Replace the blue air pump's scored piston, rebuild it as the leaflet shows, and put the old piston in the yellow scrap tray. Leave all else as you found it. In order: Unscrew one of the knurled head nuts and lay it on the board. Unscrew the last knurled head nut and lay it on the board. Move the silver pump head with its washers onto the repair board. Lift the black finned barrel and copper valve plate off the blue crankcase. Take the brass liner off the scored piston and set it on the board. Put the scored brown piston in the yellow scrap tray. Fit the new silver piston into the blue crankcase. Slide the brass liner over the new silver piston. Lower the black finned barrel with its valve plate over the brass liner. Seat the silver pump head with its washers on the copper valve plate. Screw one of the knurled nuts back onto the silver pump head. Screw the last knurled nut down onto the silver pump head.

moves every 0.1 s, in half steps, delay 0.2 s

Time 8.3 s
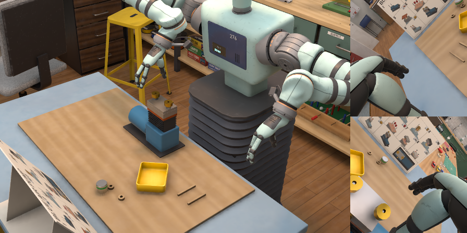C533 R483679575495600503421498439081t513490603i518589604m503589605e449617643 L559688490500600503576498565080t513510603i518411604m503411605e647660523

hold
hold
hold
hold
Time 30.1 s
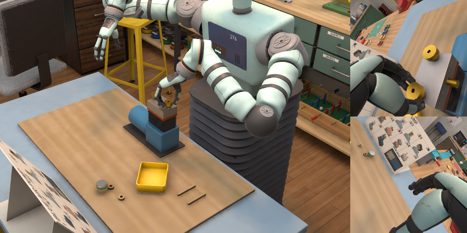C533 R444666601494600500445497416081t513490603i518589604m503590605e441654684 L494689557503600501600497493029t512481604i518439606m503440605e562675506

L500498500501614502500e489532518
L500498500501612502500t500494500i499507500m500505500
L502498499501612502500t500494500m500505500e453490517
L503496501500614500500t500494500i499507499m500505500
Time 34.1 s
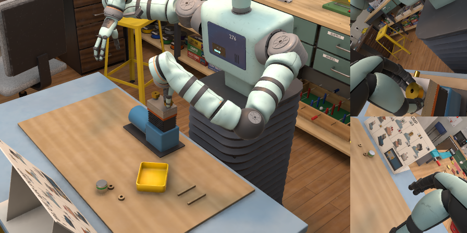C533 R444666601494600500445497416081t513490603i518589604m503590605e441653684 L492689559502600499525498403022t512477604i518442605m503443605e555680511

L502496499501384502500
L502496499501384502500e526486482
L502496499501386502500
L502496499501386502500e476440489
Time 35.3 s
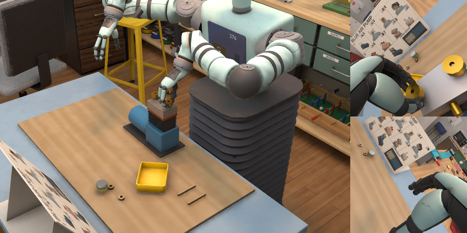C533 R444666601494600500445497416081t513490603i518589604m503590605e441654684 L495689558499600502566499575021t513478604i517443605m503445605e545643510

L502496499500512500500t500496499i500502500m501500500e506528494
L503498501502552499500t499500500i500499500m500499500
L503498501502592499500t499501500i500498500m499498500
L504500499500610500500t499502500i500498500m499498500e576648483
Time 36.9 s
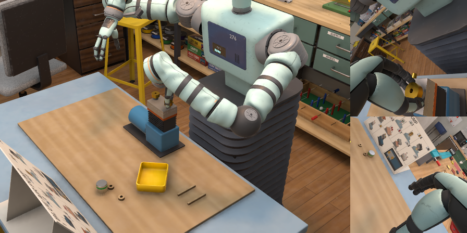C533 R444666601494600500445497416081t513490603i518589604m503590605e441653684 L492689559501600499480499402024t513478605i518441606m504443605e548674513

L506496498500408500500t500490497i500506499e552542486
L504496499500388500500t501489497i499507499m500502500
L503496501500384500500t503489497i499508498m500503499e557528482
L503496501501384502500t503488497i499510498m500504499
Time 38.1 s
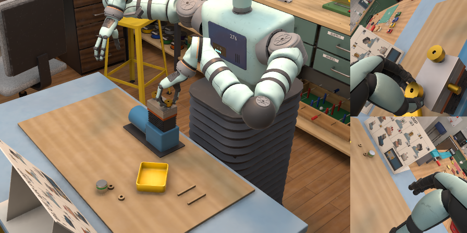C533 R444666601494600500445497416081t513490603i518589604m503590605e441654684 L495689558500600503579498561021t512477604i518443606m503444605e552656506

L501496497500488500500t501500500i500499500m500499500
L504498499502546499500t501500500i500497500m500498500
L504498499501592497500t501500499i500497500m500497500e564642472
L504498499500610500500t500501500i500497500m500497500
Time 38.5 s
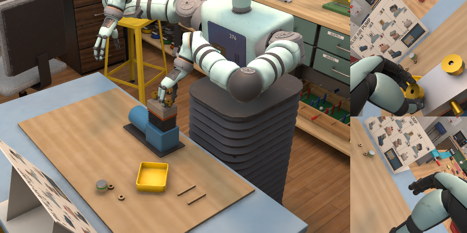C533 R444666601494600500445497416081t513490603i518589604m503590605e441653684 L494689558501600503584498555025t513479605i518441606m503443605e549651508

L504500499501614502500t499505500i500495500m500495500
L502498499501616502500i500496500e553596509
L500498500501616502500i500498500
L500498500503614501500t500502500m500498501e501544516
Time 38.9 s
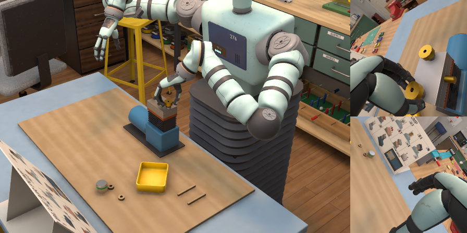C533 R444666601494600500445497416081t513490603i518589604m503590605e441653684 L493689557503600500596497471033t513483605i518436606m503438605e563677506

L502496499503612501500t500496500i500504500m500502501
L503496501501612502500t500494500i500506500m500504501e460500519
L501496502500612500500i500506500m500505500
L501496502500614500500t500495500m500506500e437466520
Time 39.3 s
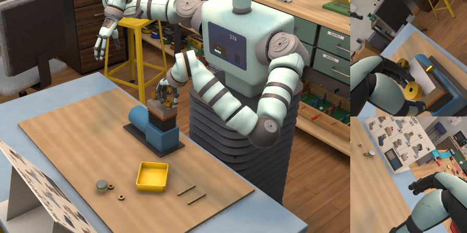C533 R444666601494600500445497416081t513490603i518589604m503590605e441653684 L493689558502600499550498413030t513481605i518439606m503439606e559682509

L503496501500606500500t500499500m500501500
L502496499500566500500t500496499i499505499m500501499
L502496499500516500500t501491498i499507498m500502499
L504498499500456500500t501487496i499510497m500504498
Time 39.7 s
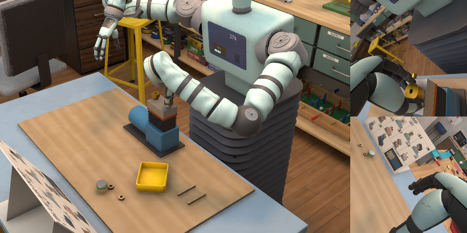C533 R444666601494600500445497416081t513490603i518589604m503590605e441653684 L492689559501600499479499402024t513478604i518442606m503442605e548674513

L504498499500408500500t500490497i500508498m500503499e550544486
L504496499500388500500t501489497i500510498m501504499
L504496499500382500500t502488497i499511497e558528484
L502496499500382500500
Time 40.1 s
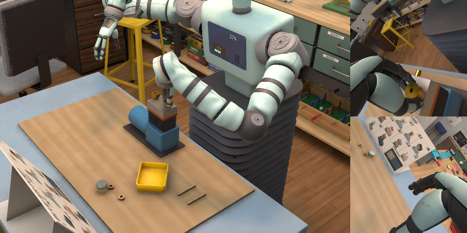C533 R444666601494600500445497416081t513490603i518589604m503590605e441654684 L493689559502600499535498406021t511477604i519442606m503443605e557680510

L502498499501384502500e534494483
L503498501501384502500m500504499
L502496499503384501500e488452487
L502496499503384501500
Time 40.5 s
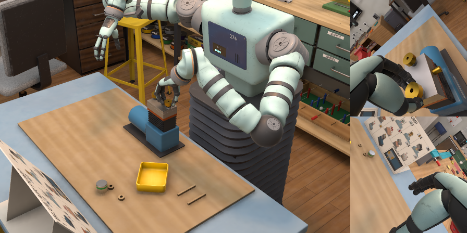C533 R444666601494600500445497416081t513490603i518589604m503590605e441654684 L493689558503600500595497468021t512477604i518443605m504444605e564678506

L503496501501386502500
L503496501500386500500
L503496501500394500500t501490497i500507498m500502499
L502496499499434503500t501497500i500502500m500501500e451418530
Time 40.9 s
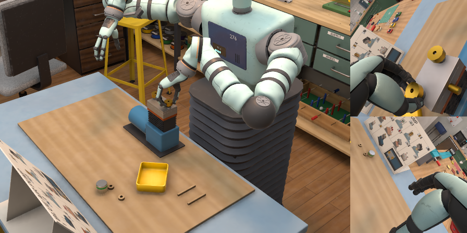C533 R444666601494600500445497416081t513490603i518589604m503590605e441654684 L494689558501600503579498561021t512477604i518443605m504444605e551655506

L502496499501488502500t501500500i500499500m500499500
L502496499502548499500t501501500i500498500m500498500
L504498499502592499500t501501500i500498500m500497500
L506498498500610500500t500502500i500497500m500497500
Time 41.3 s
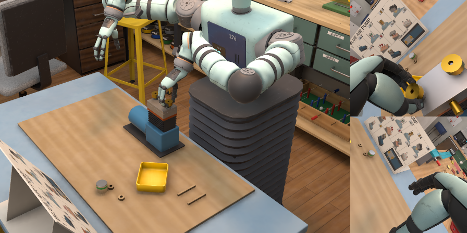C533 R444666601494600500445497416081t513490603i518589604m503590605e441654684 L494689558500600503578498562024t512480605i518442605m503443605e549652508

L504498499501614502500t500505500i500495500m500495500e570624497
L502498499501616502500
L500498500501614504500m500497500e530568516
L500498500501614504500e502546520
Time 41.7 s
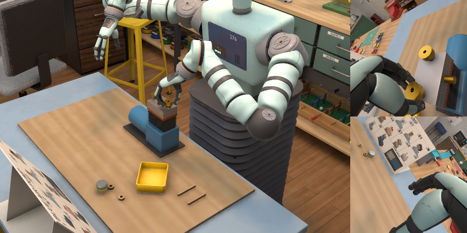C533 R444666601494600500445497416081t513490603i518589604m503590605e441654684 L494689557503600501596497471033t512484604i518437605m504438605e562676506

L502498499501614502500
L502498499500614500500i500501500m500499500e457500517
L500496500500614500500t500496500i500503500m500502500
L501498502500614500500t500494500i500505500m500504500
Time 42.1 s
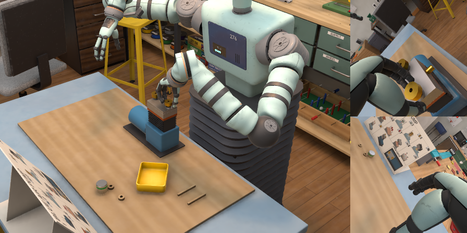C533 R444666601494600500445497416081t513490603i518589604m503590605e441654684 L493689558502600499549498413035t512485604i518436605m503437605e559682510

L501498502500606500500i500505500e437456520
L503496501500566500500t500495500i500505500m500504500
L503496501498522501500t500496500i500505500m500504500
Lt500499500i499500500m500504500
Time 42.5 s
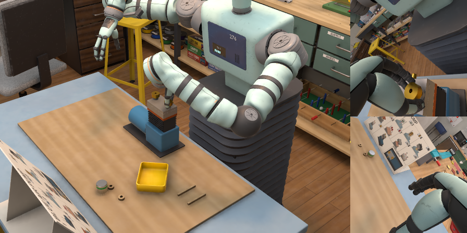C533 R444666601494600500445497416081t513490603i518589604m503590605e441653684 L493689559501600499479500402025t513479605i518441605m503441605e548674513

Lt500497499i499503499m500499500
L504498499500492500500t501492498i499506498m500501499
L502498499500450500500t501491497i500507498
L502498499498408501500t501491498m500502499e552542486
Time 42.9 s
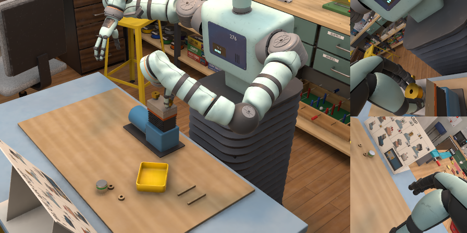C533 R444666601494600500445497416081t513490603i518589604m503590605e441653684 L493689559501600499486499401023t512478604i518443605m503442605e548674513

L504496499500390500500t501491498i500507499m500503500
L504496499502386499500t501490497i499508498m500503499e558528484
L502498499500384500500t501489497i499509498m500504499
L502498499500386500500t501488497i499510497e532492482
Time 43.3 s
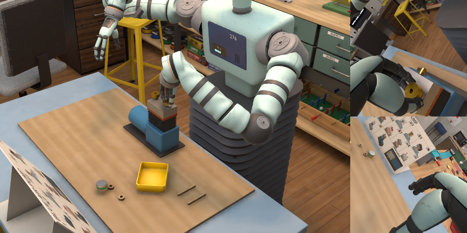C533 R444666601494600500445497416081t513490603i518589604m503590605e441653684 L493689558503600500564498423022t512477604i518442605m503443605e560681509

L502496499501386502500
L502496499501386502500e488452487
L502498499500386500500
L502498499500384500500
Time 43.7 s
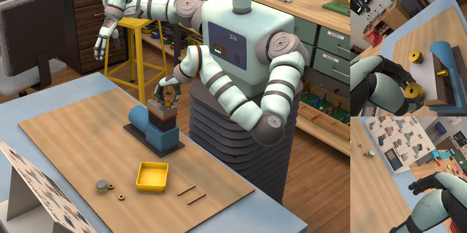C533 R444666601494600500445497416081t513490603i518589604m503590605e441654684 L494689558502600502599498490021t512477604i518443605m503443605e563675505

L502496499500384500500
L501496497500394500500t501491498i499507499m500502500
L501496497501436502500t500497500i500502500m500501500e456418526
L501496497501488502500t500499500i500499500m500499500
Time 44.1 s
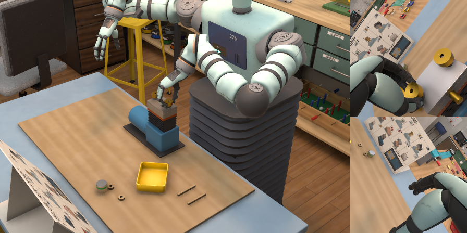C533 R444666601494600500445497416081t513490603i518589604m503590605e441654684 L494689558500600502569499572022t512478604i518444605m503444605e547647509

L504498499502546499500t501500500i500498500m500498500
L504498499502592499500t501500500i500497500m500497500e566640469
L506498498500610500500t500501499i500497500m500496500
L505498496501614502500t499504499i500495500m500496500e571626499
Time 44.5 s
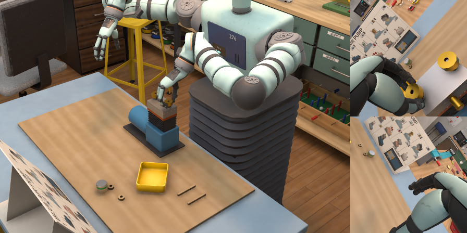C533 R444666601494600500445497416081t513490603i518589604m503590605e441654684 L494689558501600503589498546025t513480605i518441605m503442605e553659506

L502498499501614502500
L500498500501614504500t500503500i500498500e529570514
L500498500501614502500t500502500m500499500
L500498500501614502500t500497500i500503500m500502500e477522520
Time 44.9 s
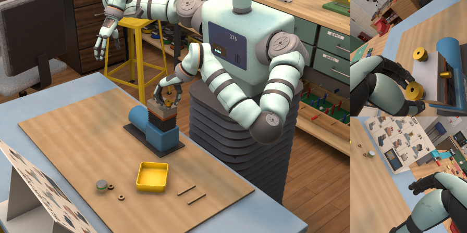C533 R444666601494600500445497416081t513490603i518589604m503590605e441654684 L493689558503600501592498461033t512483604i518437605m503438605e564679507

L500496500503612501500t500495500i500505500m500504500
L503498501500612500500e447484519
L503498501500614500500i500505500m500504500
L501496502500606500500t500497500i499500500m500505500
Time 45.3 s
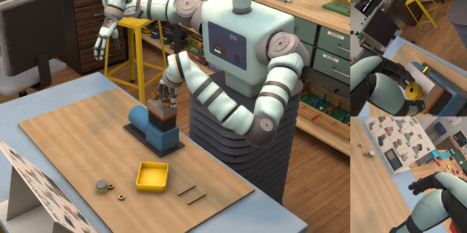C533 R444666601494600500445497416081t513490603i518589604m503590605e441653684 L493689558502600499530499405026t512480604i518440605m503441605e556680510

L502496499500566500500m500499500
L502496499498516501500t500501500i500502500m501500500
L504496501498456501500t500496499i500506499m501501499e522526495
L506498500500408500500t501494499i500507499
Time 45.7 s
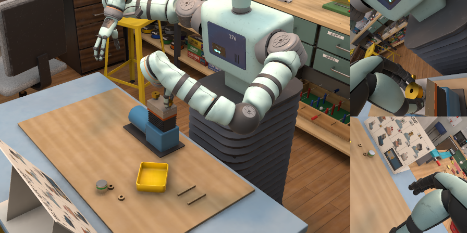C533 R444666601494600500445497416081t513490603i518589604m503590605e441653684 L492689559501600498480499402025t513478604i518440606m503442605e548673513

L506498498500388500500t501492498m500503499e562542483
L501496497500384500500t502492498
L502498499501384502500t502491498i499507498m500504499e550512485
L502498499501384502500t501491498i499508498
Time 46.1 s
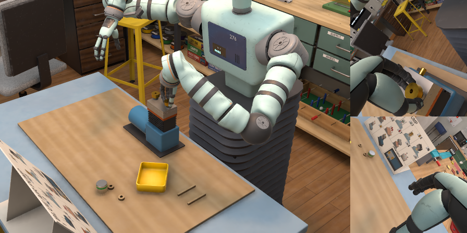C533 R444666601494600500445497416081t513490603i518589604m503590605e441654684 L493689558503600499555498417022t513477604i518442606m504443605e559681509

L502498499503384501500t501489497i499509497m500504499e514472483
L502496499501386502500
L502496499500386500500e460428494
L502496499502386499500
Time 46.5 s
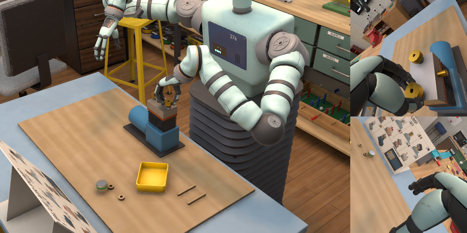C533 R444666601494600500445497416081t513490603i518589604m503590605e441654684 L494689558502600502600498500021t513477604i518442605m503444605e562674505

L503496501501384502500
L502496499501392502500t500492498i500506499m500502499
L501496497501436502500t500497500i500502500m500501500
L503496497500488500500t501500500i500499500m500499500
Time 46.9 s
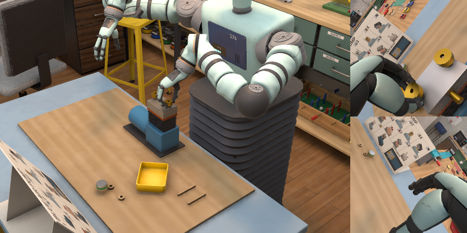C533 R444666601494600500445497416081t513490603i518589604m503590605e441653684 L494689558499600503569499572022t513478604i518443605m503444604e547647509

L504498499502546499500t501500500i500498500m500498500e531580480
L504498499502592499500t501501500i500497500m500497500
L506498498500610500500t500502500i500497500m500497500
L504498499499614503500t500503500i500496500m500496500e568626498
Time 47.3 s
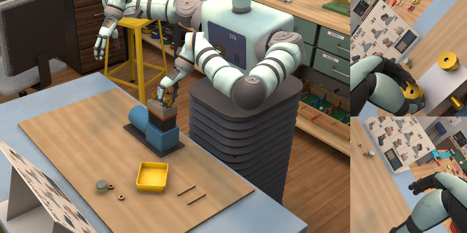C533 R444666601494600500445497416081t513490603i518589604m503590605e441654684 L494689558502600503589497546025t514480604i518441605m503442605e553659506

L503498501501614504500
L500498500501614504500e528570514
L500498500501614502500t500502500i499500500m500498500e500546519
L500498500501612502500t499497500i500502500m500502500
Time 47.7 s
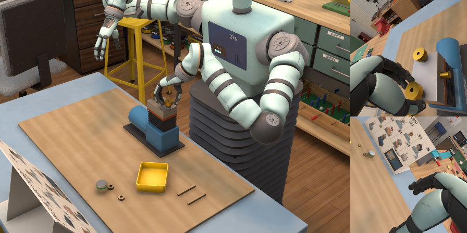C533 R444666601494600500445497416081t513490603i518589604m503590605e441654684 L493689558503600501592498461031t514482604i518437605m503439605e564679507

L500498500501612502500t499495500i500504500m500504500e460500519
L501496502500614500500i500504500
L503496501500614500500t500496500i500504500m500504500e437466520
L503498501500606500500t500497500i500505500m500504500
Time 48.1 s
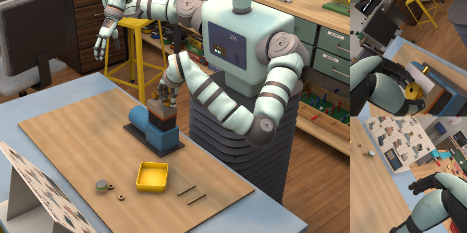C533 R444666601494600500445497416081t513490603i518589604m503590605e441653684 L493689559502600499530499404025t513479604i518440605m503441605e556680510

L501498502498566501500t500499500i500501500m501500500
L502496499498516501500t500493498i500503499m500501500
L504496499497456499500t500488496i500505498m500501499
L504498499499408498500t499493498i500503499m500501499e550542486
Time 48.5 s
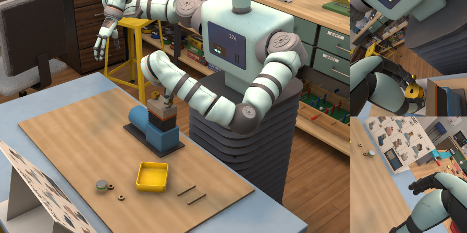C533 R444666601494600500445497416081t513490603i518589604m503590605e441653684 L492689559501600498486499401023t513478604i518442605m504442605e548674513

L504496501500390500500t500493498i499504499
L504496501501386502500t501492498i499505499m500502499e557528482
L502496499501386502500t502491498i499506499e550514485
L502496499500386500500t503490497i500507498m500504499e533492484
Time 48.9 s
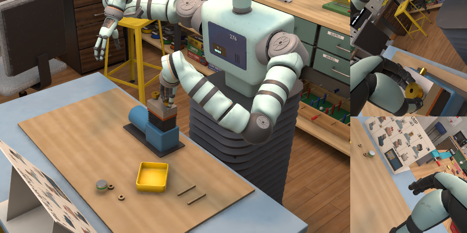C533 R444666601494600500445497416081t513490603i518589604m503590605e441653684 L493689558503600499555498417022t512477604i518441605m504442605e560681509

L500498500500384500500t502489497
L501496502501386502500i499509498e487450485
L503496501501386502500t501488497
L500496500502384499500i499508499
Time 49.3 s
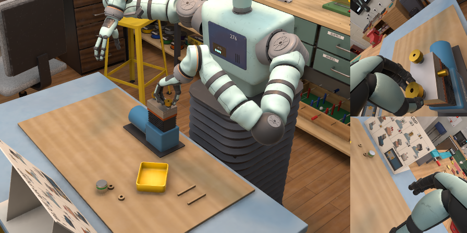C533 R444666601494600500445497416081t513490603i518589604m503590605e441654684 L494689558502600501599498490021t513477604i518442605m503443604e562674505

L501496502502386499500
L500496500501394502500
L501496497501432502500e453414529
L501496497500474500500
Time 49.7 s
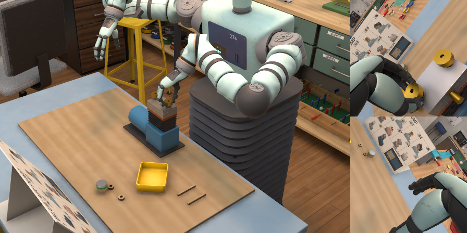C533 R444666601494600500445497416081t513490603i518589604m503590605e441653684 L494689558499600503574499568021t512477604i518443605m503444604e547647509

hold
hold
L504498499500500500500
hold
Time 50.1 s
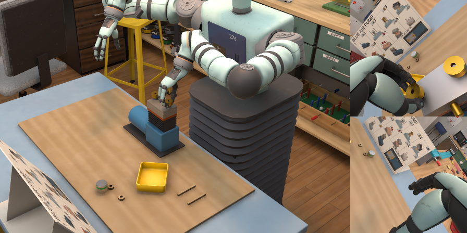C533 R444666601494600500445497416081t513490603i518589604m503590605e441654684 L495688558499600502565499576021t512478604i518444605m503444604e545643510

hold
hold
L504498499500500500500
hold
Lt502486496i499506498m500501500
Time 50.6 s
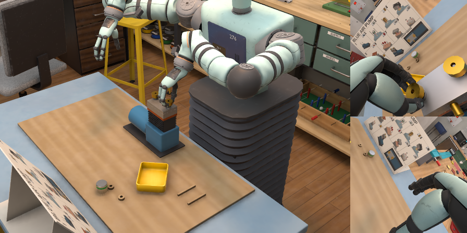C533 R444666601494600500445497416081t513490603i518589604m503590605e441654684 L495688558498600502565500576021t513478604i518443605m503444604e545642511

hold
hold
L501498497502502499500t501494499i500503499m500501500
L501498497504504499500t500501500i500501500m500500499
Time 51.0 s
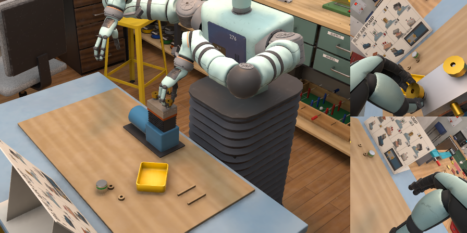C533 R444666601494600500445497416081t513490603i518589604m503590605e441654684 L495689558498600501565500576021t513478604i518443605m503444604e545642511

L502498499503534497500t500501500i500499500m500499500
L503498501501578497500t499501500i500498500m500498500
L504500499502606499500t499501500i500497500m500497500e576654474
L505500496500614500500t499503500i500497500m500496500
